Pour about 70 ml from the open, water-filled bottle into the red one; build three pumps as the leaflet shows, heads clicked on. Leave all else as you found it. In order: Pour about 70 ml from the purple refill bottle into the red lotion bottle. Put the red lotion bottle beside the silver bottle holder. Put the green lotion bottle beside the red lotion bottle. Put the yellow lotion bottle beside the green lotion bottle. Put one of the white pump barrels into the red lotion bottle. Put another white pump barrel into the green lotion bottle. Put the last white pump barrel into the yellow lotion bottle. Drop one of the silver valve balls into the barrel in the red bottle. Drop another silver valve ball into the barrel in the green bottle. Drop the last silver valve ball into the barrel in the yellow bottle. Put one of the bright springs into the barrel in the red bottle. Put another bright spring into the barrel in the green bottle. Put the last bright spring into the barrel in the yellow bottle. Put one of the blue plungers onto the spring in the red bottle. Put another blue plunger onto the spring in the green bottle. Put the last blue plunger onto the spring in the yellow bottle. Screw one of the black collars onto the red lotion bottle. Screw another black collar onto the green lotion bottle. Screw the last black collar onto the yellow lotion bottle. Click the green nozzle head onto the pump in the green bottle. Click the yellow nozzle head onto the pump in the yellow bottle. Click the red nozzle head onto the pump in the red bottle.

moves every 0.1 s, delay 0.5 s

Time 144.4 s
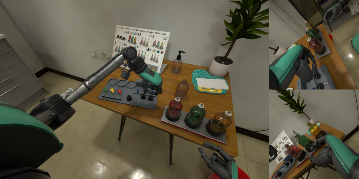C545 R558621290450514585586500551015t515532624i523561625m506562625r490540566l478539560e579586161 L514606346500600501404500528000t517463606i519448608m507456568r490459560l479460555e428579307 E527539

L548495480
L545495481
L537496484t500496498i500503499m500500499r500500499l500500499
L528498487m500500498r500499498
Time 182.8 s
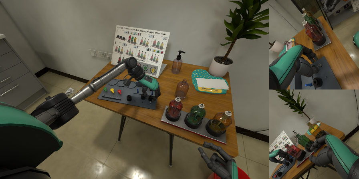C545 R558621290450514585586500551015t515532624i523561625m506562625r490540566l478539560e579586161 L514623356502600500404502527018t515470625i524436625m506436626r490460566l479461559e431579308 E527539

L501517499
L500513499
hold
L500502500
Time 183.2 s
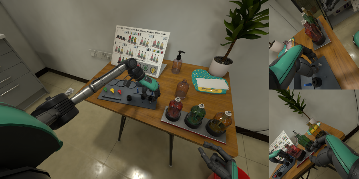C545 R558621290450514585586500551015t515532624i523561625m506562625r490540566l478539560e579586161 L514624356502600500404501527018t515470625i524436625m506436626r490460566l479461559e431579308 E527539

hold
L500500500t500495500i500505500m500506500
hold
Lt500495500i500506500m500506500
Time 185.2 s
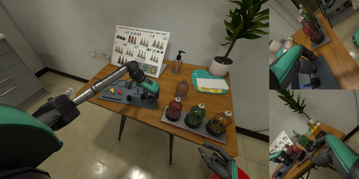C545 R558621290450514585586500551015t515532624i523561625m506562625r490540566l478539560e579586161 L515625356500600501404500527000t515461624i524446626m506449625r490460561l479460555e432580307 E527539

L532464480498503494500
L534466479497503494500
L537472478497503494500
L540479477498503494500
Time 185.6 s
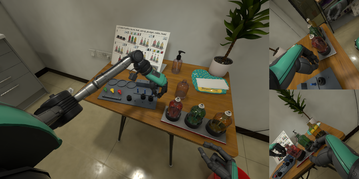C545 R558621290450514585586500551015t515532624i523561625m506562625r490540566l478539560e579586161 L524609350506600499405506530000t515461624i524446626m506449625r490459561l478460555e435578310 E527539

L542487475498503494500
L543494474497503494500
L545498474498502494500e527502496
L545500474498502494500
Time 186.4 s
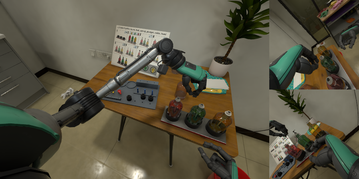C545 R558621290450514585586500551015t515532624i523561625m506562625r490540566l478539560e579586161 L553590332521597491410523537000t515461624i524446626m506449625r490459561l478460555e454577311 E527539

L521503488499501497500
L513507493
L506508496500500499500
L502505498500500499500
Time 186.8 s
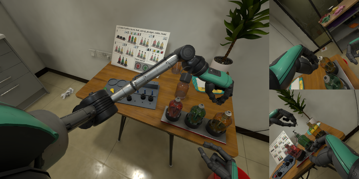C545 R558621290450514585586500551015t515532624i523561625m506562625r490540566l478539560e579586161 L574590320529595487414532540000t515461624i524446626m506449625r490459561l478460555e466578309 E527539

hold
hold
hold
L500502500
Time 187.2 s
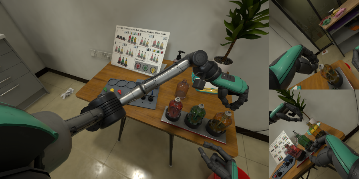C545 R558621290450514585586500551015t515532624i523561625m506562625r490540566l478539560e579586161 L581591316532594485416535541000t515461624i524446626m506449625r490459561l478460555e473578306 E527539

L500505500500500499500
L500507499
L500506500
L499504500
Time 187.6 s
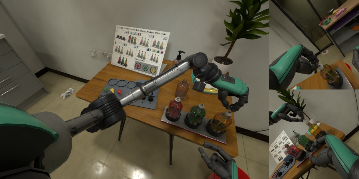C545 R558621290450514585586500551015t515532624i523561625m506562625r490540566l478539560e579586161 L582592315533593485416536541000t515461624i524446626m506449625r490459561l478460555e473579306 E527539

L498501501
L498500501
L498501501500500501500
L500501499502499505500
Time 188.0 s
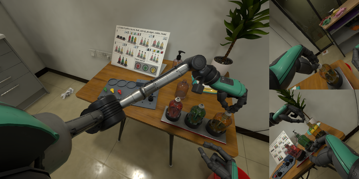C545 R558621290450514585586500551015t515532624i523561625m506562625r490540566l478539560e579586161 L582594315533593485416537541000t515461624i524446626m506449625r490459561l478460555e472580305 E527539

L503501499504499509500
L505500498505500511500
L505500498506500512500
L504499498506500512500
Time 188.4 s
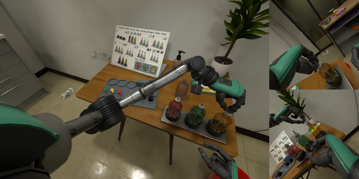C545 R558621290450514585586500551015t515532624i523561625m506562625r490540566l478539560e579586161 L582595315533593485416537541000t515461624i524446626m506449625r490459561l478460555e472580305 E527539

L503499498505500511500
L502500499503500507500
hold
hold
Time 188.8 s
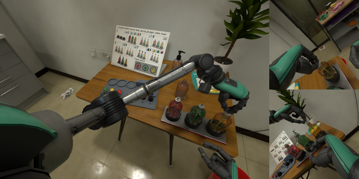C545 R558621290450514585586500551015t515532624i523561625m506562625r490540566l478539560e579586161 L582596315521597490412524542000t515461624i524446626m506449625r490459561l478460555e475577306 E527539

hold
Lt501496499i499503499m500501499l501500500
Lt500501500i500498500m500496500r500500502l500500502
Lt500507500i501491501m500490500r500499503l500501504
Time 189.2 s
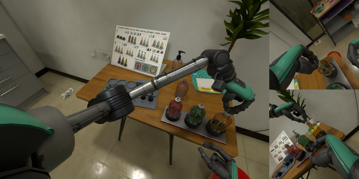C545 R558621290450514585586500551015t515532624i523561625m506562625r490540566l478539560e579586161 L583596315509600496410510543000t515461624i524446626m506449625r490459561l478460555e480571308 E527539

Lt500509500i500493499m500489500r500499504
Li499493499m500491500r500500502l501501503
Li499497499m500496500r500500502
Lt500501500r500501501
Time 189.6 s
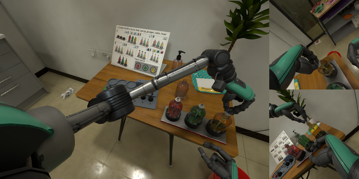C545 R558621290450514585586500551015t515532624i523561625m506562625r490540566l478539560e579586161 L583596315509600496410510543000t515461624i524446626m506448625r490459561l479460555e481571307 E527539

Lr500501501
L498496501
L494488504
L488486509500499500500
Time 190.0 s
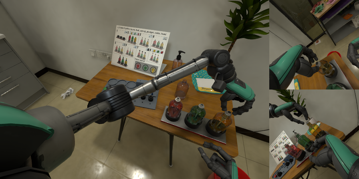C545 R558621290450514585586500551015t515532624i523561625m506562625r490540566l478539560e579586161 L583596315509600496410510543017t515469624i524438625m506437625r490459565l479461559e481571307 E527539

L480492515500498500500
L471498521500497501500
L462500527501496501500
L457501531501495501500
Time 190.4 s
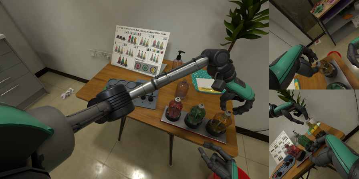C545 R558621290450514585586500551015t515532624i523561625m506562625r490540566l478539560e579586161 L583595315509600496410510543018t515470624i524437625m506436625r490460566l479461560e480571308 E527539

L455501533500495502500
L455504533500495502500e465500508
L456507532500495501500
L456512532500495501500
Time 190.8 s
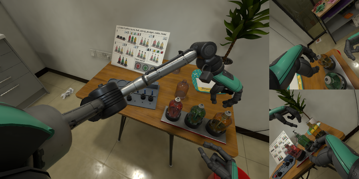C545 R558621290450514585586500551015t515532624i523561625m506562625r490540566l478539560e579586161 L573592322508600497409509540018t515470624i524437625m506436625r490460566l479461560e474571310 E527539

L457516532500496502500
L457518531500496502500
L458518531500495502500
L458518531500495502500
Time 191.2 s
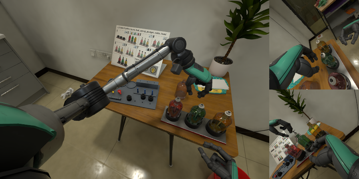C545 R558621290450514585586500551015t515532624i523561625m506562625r490540566l478539560e579586161 L557593334507600498406507534018t515470624i524437625m506436625r490460566l479461560e459573314 E527539

L458518531501495501500
L457519531501495501500
L457518531500495501500
L458518531500495502500
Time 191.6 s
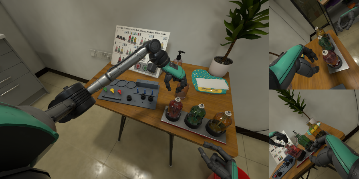C545 R558621290450514585586500551015t515532624i523561625m506562625r490540566l478539560e579586161 L537600349505600499404505526018t515470624i524437625m506436625r490460566l479461560e446574314 E527539

L459518531500495502500
L462516528501496502500
L467514524501496501500
L476513517501497501500
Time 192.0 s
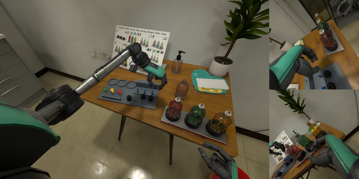C545 R558621290450514585586500551015t515532624i523561625m506562625r490540566l478539560e579586161 L519608362504600500402504519018t515470624i524437625m506436625r490460566l479461560e437574313 E527539

L485513511
L493511505
L498506502
hold
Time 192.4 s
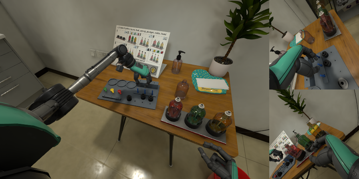C545 R558621290450514585586500551015t515532624i523561625m506562625r490540566l478539560e579586161 L503615374502600500401502513018t515470624i524437625m506436625r490460566l479461560e432573312 E527539

hold
hold
L500508500500499501500
L501516500499499501500
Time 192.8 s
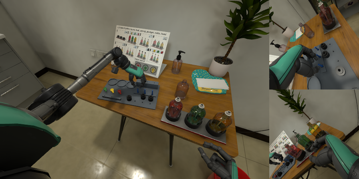C545 R558621290450514585586500551015t515532624i523561625m506562625r490540566l478539560e579586161 L497620378501600500401501511018t515470624i524437625m506436625r490460566l479461560e431573312 E527539

L501518500
L500513500
L499507500
hold
